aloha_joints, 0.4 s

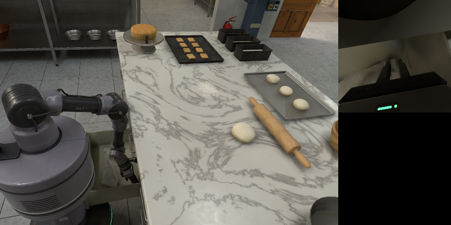R joints 66 108 80 -139 38 145, 77 -375 340, -29 -36 -88, -95 5 30, 26. Torso joints 28. Camera -628 -283 1533, 72 -24 -65, -25 -97 9
[1.156, 1.882, 1.403, -2.422, 0.655, 2.527, 0.24, 0.028]

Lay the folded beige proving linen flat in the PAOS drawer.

[1.135, 1.825, 1.487, -2.429, 0.664, 2.565, 0.24, 0.028]
